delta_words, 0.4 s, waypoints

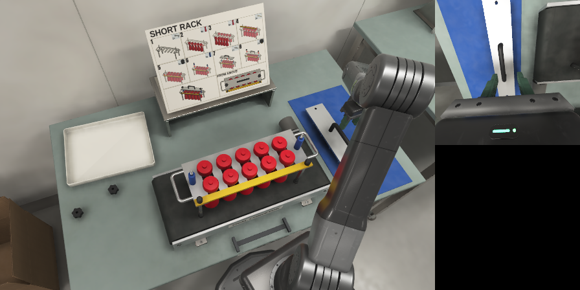R 471 904 612, -1 100 0, -93 -1 -37, 42. Base. Camera 1082, 1 87 50, 100 -1 0

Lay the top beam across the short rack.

R right 16 down 80 away 5 tipaway 0 B500500500
